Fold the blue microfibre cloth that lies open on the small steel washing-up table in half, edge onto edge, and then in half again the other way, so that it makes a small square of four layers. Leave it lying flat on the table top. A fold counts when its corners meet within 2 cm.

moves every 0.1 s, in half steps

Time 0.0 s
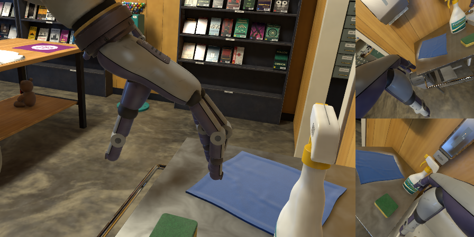C521 R500547340500600499600500497106t516488636i528615637m506616638r482616634 L463538448500600499400500504105t517512636i528385637m505384638r482384634

Li500501500r500501500
R503504512500504500500t500506501i499494501m500494500r501494500 L516506499500504500500t500494501i499506501m500506500r501506500
R508512531500510500500t500511501i499489501m500488500r501488500 L542514497500510498500t500489501i499511501m500512500r501512500
R513522551500516500500t500511501i499487500m500488500r501488500 L569524494500514496500t500489501i499513500m500512500r501512500
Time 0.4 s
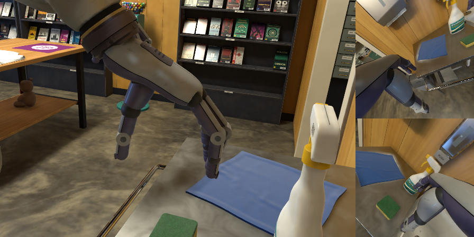C521 R501549344500600499600500492095t517496637i528607639m506608638r483608634 L469540447501600499400501508095t517504637i528393638m505392638r483392634

R514526565500520500500t500512500i499489500m500488500r501489500 L589532494498520494500t500488500i499511500m500512500r501512500
R517532573500522500500t500511500i499490500m500488500r501489500 L601536494499522490500t500489500i499510500m500512500r501512500
R517532573500522500500t500511500i499488500m500488500r501488500 L601536492499522488500t500489500i499512500m500512500r501512500
R517532573500524500500t500512500i499489500m500488500r501489500 L601538492497524488500t500488500i499511500m500512500r501512500
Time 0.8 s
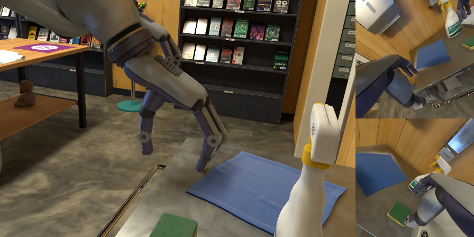C521 R505555360500600499597500476068t517509637i526593638m505593638r484594634 L491548445507600498403507525067t517491637i526408638m505407638r484407634

R517532571500524500500t500511500i499490500m500488500r501488500 L601538492497524486500t500489500i499511500m500512500r501512500
R519534571502522500500t500510500m500494500r501490500 L603540493495522484500t500490500i500505500m500506500r500505500
R520534569502522500500t500502500i500495500m500495500r500495500 L599540492495522484500t500498500i500505500m500505500r500505500
R520536569500522500500t500502500i500495500m500497500r500497500 L599542494495522484500t500498500i500504500m500503500r500503500
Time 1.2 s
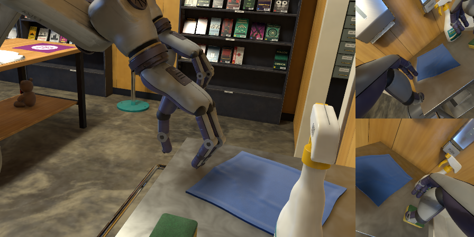C521 R509563376500600500591500459050t517518637i525584638m506584638r485584634 L513556443517598492410518541049t517482637i525416638m505416638r485415634

R520538569500522500500t500498500i500499500m500499500 L601546492493522484500t500502500i500501500m500501500
R520540565500520500500t500509499i500494499m500497499 L597548492491520483500t500491499i500505499m500503499
R520542561500520500500t500502500i500499500m500499500 L593550492489520481500t500498500i500501500m500501500
R520546557500520500500t500507499i500495499m500497499 L591554492489520481500t500493499i500505499m500503499
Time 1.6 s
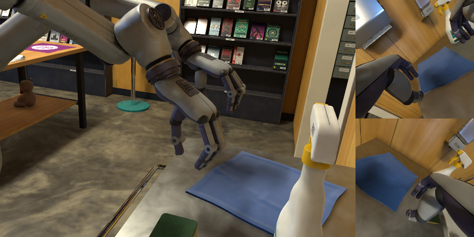C521 R514572390500600500584500445043t517522637i525580638m505582638r485583634 L535567441527595483421532552042t517478637i525419638m506418638r485418634

R521550551500518500500t500499500i500501500m500500501 L587558490489518483500t500501500i500499500m500500501
R520550537500514500500 L571560489487514483500
R519546521500508498500m500501500 L549556491487510483500m500499500
R512532507500504498500 L526538494489504487500
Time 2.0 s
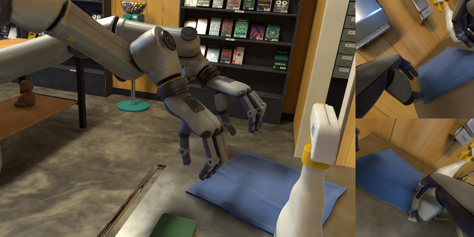C521 R518582397500600500578500438043t517522637i525581638m505582638r485582634 L548579438535589472430545556043t517478637i525419638m505418638r485418634

R506516502 L512520497494502494500
hold
hold
hold
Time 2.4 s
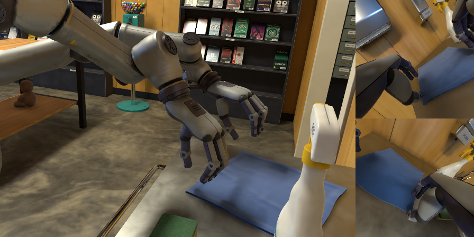C521 R518583397500600500578500437043t517522637i525581638m506582637r485582634 L549580438536588471431547555043t517478637i525419638m506418637r485418634

R509508491 L510510493502490502500
R519520483 L521522483502482504500
R525534480 L525534478504480504500
R523540481 L525538482504480504500
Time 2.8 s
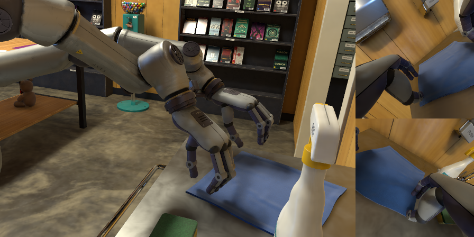C521 R522588393500600500578500438043t517522637i525581638m505582637r485582634 L553586435537590477423544547043t517478637i525419638m506418637r485418634

R517536485 L517536483502486502500
R508528493 L511530491502492500500
R504520496 L504522498
R502512498 L502516498
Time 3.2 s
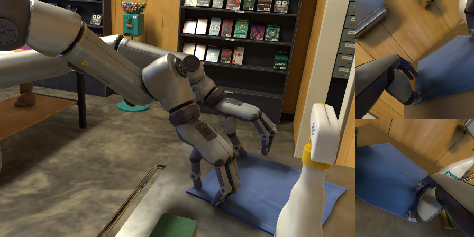C521 R524593392500600500578500438044t516521637i525580638m506581637r485582634 L555590434538590480421543544041t517477636i525419638m506418637r485418634

R500512500i500501500
Rm500501501 L500510498500500502500
L500510498t499504501
Lt500505501
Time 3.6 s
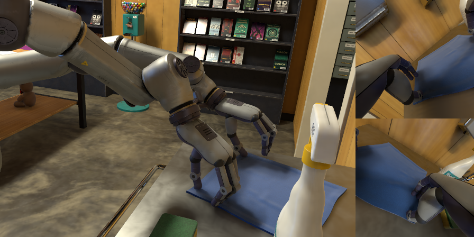C521 R524593392501600500578500438044t516521637i525580638m506581637r485582634 L555591433537591480420542543040t516475636i525419638m505418637r485418634

Ri500502500m500501501 Lt500506501
R496508500 L496508500502500504500
R490506501500498502500i500502501 L492508501504498506500t500507501
R486506503500496502500t500501501m500501501 L486508503505496510500t500508501
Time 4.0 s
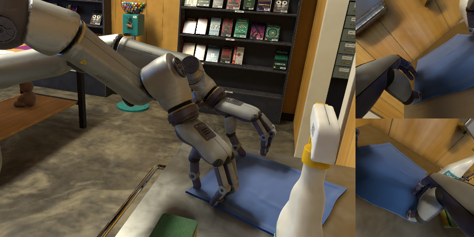C521 R523593392500600500579500438044t517522637i525582638m506582638r485582634 L554591434535592482419539543040t516476636i525419638m506418637r485418634

R482506505500496500500m500501501 L480508505509496517500
R480506505500496500500 L478510507509496519500t500509501
R478506505500496502500t500498500 L478512507509496519500
R478508505500496502500 L480512507509496519500t500508501
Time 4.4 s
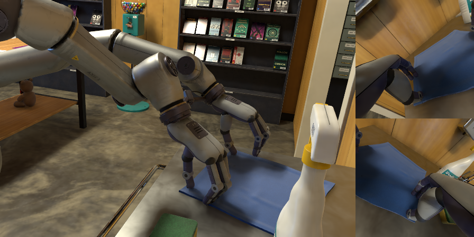C521 R519593393500600500581500441043t517523637i525582639m506583639r485582634 L549591436523597489413525543043t516478637i525419638m506418637r485418634

R480508505500496502500i500499500 L480512507509496519500t500508501
R480506505500496502500t499497500i500499499m500499500 L480512507509496517500
R480506505502496502500 L478514507509496517500
R480508505502496500500 L478514507507496518500
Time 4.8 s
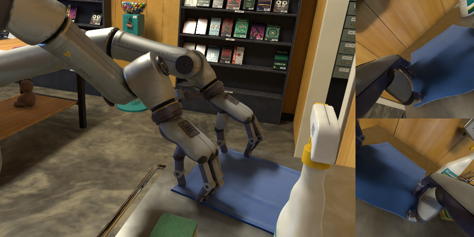C521 R515593394500600500582500443044t517522637i525581638m505582638r485582634 L544592437511599496410512541045t516481637i525419638m506418637r485418634

R480506505500496500500m500499500 L477514509507496518500
R482506505500496502500 L482514507505496514500t501504500
R486504503m500499499 L486510505503498508500t501503500
R490496503t500498500 L488500503502502504500t501497499i500501500r500505500
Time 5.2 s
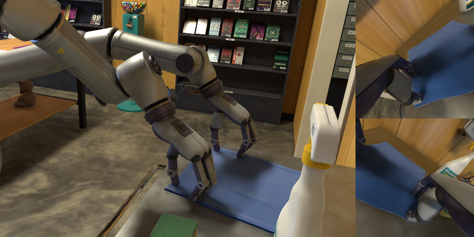C521 R512593395500600500584500445044t516521637i525581638m505581638r485582634 L541593439502600499408503539047t516482637i525419638m506418637r485418634

R488488507498500500500 L488490505500508500500t501490499i500504500m500502500
R479486513496500496500 L477490509498518498500t501484497i499507499m500504499
R473492518496500494500t500501500m500501500 L469492512498526496500t501484497i499508498m500504499r500502500
R479504513496500494500 L475504510498520496500t499505501i500497501m500498501r500496500
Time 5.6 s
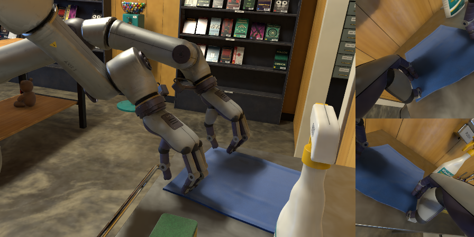C521 R508591398504600498584496445045t516520637i525581638m506581637r485582634 L536591441504600498415505552026t518466634i525426636m505422637r486423634

R488512507 L488512505498512498500i501494501m500497501
R496514504 L494514502
R498512502 L498512502
R500508500 Lt500505500
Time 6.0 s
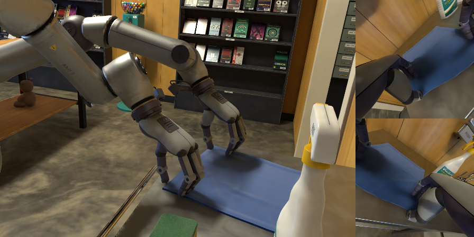C521 R507593398504600497584495445044t517521637i525581638m506582637r485582634 L535593441505600497416506555039t516475636i525419638m506419638r485418634

hold
Lt500506501
Lt500506501
L498508500t500507501
L498498500
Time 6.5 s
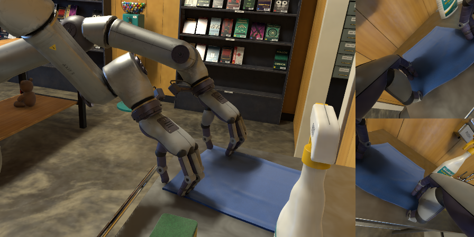C521 R507593398504600497584495445044t516521637i525581638m505582637r485582634 L535593441505600498416505555042t516477636i525419638m506419638r485418634

L496486502t501507501
L492484505500494500500
L486490507500492500500t501500500
L488504503500494500500t500497500
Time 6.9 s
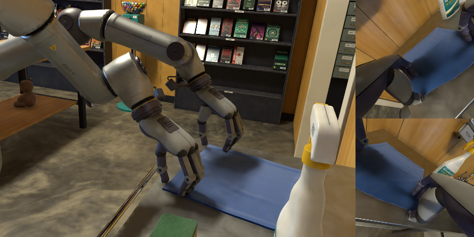C521 R507593398504600497584495445044t516521637i525581638m505582637r485582634 L532591442505600498414505551047t517482637i525419638m505419638r485418634

L494512502t499496500
L498516500
Rt500501500 L502512502
hold
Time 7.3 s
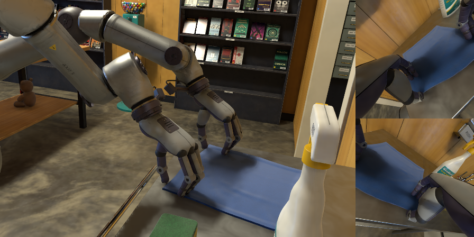C521 R507593398504600497584495445044t516521637i525581638m506582637r485582634 L532593442505600498414505551044t517479637i525419638m506419638r485418634

hold
Rt500503500i500498500m500498500r500497500 Lt500496499i500502500m500503500r500503500
Rt500505500i500496500m500496500r501494500 Lt500494500i500505500m500505500r500505500
Lr500505500
Rt500505500i500496500m500496500r501494500 Lt500496500i500505500m500505500r500505500
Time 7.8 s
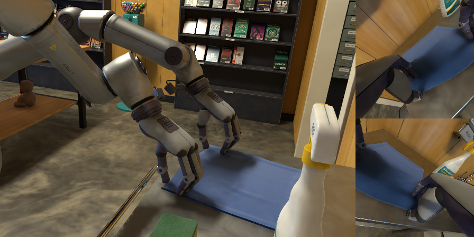C521 R507593398504600498584495445038t516524637i525578638m506578637r486577634 L532593442505600498414505551035t517475637i525423638m505423638r486423634

Rt500505500i500496501m500496501r501494500 Lt500495500i500505500m500505500r500505500
Rt500505500m500496501r501494500 Lt500495500i500505500m500505500r500505500
Rt500505500i500496500m500496500r501494500 Lt500495500i500505500m500505500r500506500
Rt500506500i499493500m500494500r501494500 Lt500495500i500505500m500505500r500505500
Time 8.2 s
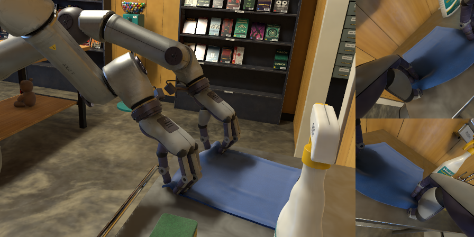C521 R507593398504600497584495445030t516527637i524574638m506574638r487570634 L532593442505600498414505551025t517470637i524429638m506429638r486429634

Rt500506500m500494500r501494500 Lt500495500i500505500m500505500r500505500
Rt500506500i499494500m500495500r501494500 Lt500495500i500505500m500505500r500505500
Rt500506500i499494500m500495500r501494500 Lt500494500i500505500m500505500r500505500
Rt500506500i499494500m500495500r501494500 Lt500494500i500505500m500505500r500506500
